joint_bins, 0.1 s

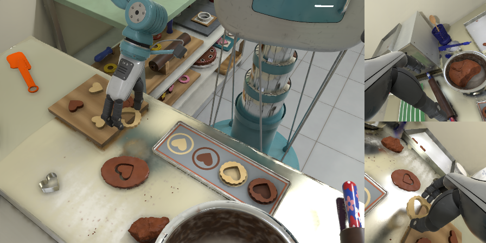R joints 10 65 -47 124 5 -68 87, 364 -333 70, 1 -1 -100, 93 -37 1, 51, tips 15 12 124, 21 79 125, 4 77 125. L joints 79 9 -50 100 37 -115 59, 512 38 407, 0 0 -100, -100 0 0, 96, tips 15 12 123, 21 -106 124, 4 -106 125. Torso joints 362. Base. Camera 848 -120 640, -65 -12 -75, -21 98 3

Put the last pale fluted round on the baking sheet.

134 118 120 129 123 120 125 97 128 128 128 128 128 128 128 128 128 128 128 128 128 128 128 128 255 128 128 128 128 128 128 128 128 128 128 128 128 128
